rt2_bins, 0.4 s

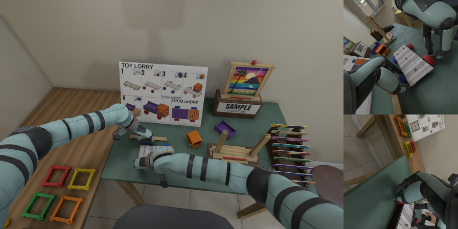R 342 152 20, 34 1 -94, -4 100 0, 3, tips 12 31 105, 18 47 105, 3 47 105. L 440 163 22, -12 -1 -99, -6 100 0, 15, tips 12 -20 104, 13 -58 105, 6 -38 53. Base. Head 6 49. Camera 86 9 685, 63 6 -77, 10 -100 0

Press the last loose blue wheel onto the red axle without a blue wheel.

0 126 120 169 136 130 104 155 128 115 128 128 141 128 128 140 127 127 130 142 128 128 128 188 128 133 128 128 122 128 128 128 128 128 128 128 128 128
